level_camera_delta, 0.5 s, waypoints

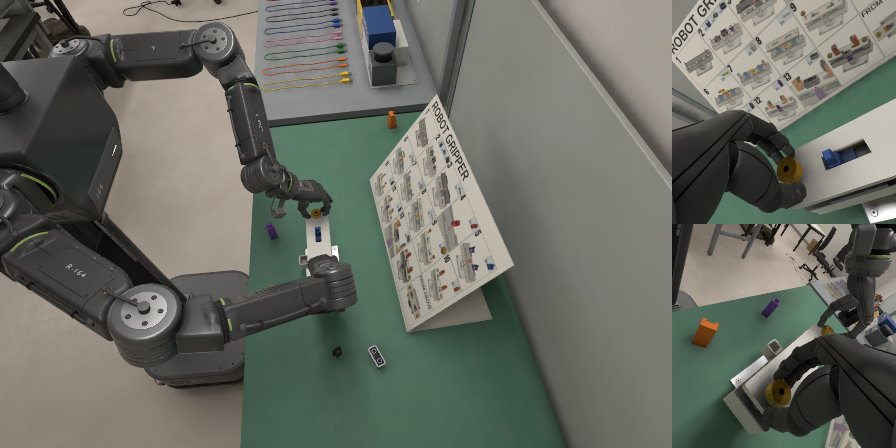R -85 784 367, 0 100 0, -34 0 94, 27, tips 12 20 104, 20 59 105, 5 59 105, -8 34 52, -19 33 46. L -102 784 564, 0 100 0, -94 0 -34, 27, tips 13 -19 104, 20 -59 105, 5 -59 105, -8 -34 55, -18 -32 50. Base. Camera 912, -5 83 56, 100 7 0

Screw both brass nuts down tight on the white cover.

R500500500499552500477t502515497i499492499m500493498r500500502l501500502 L500501500500552500476t501486497i499509499m501509498r500500498l501499499 B500500500
